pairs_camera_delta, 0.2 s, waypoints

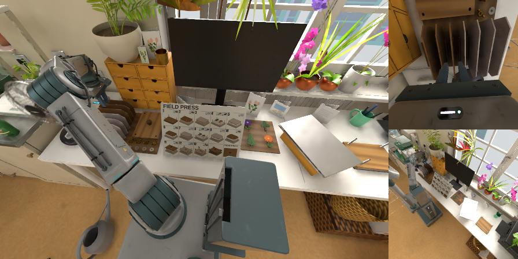R -490 -148 832, 0 61 79, -11 79 -61, 24. Base. Head -80 53. Camera 774, 0 -61 -80

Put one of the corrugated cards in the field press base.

position x=+1 y=+7 z=+10 | base forward=+0 left=+0 turn_left=+0.0
